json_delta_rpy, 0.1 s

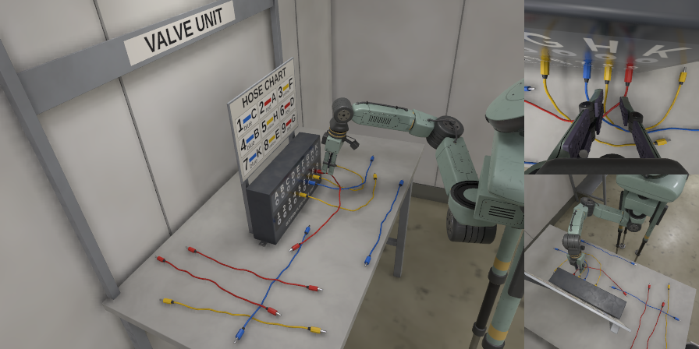R 722 -188 127, 21 1 -98, 7 -100 0, 27. Base. Camera 267 990 934, 46 -70 -54, -87 -48 -11

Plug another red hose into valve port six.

{"arm": {"position": {"x": -5.1, "y": 23.0, "z": -0.6}, "rotation": {"roll": -0.1, "pitch": 0.1, "yaw": 7.2}, "grip": 0.28}}
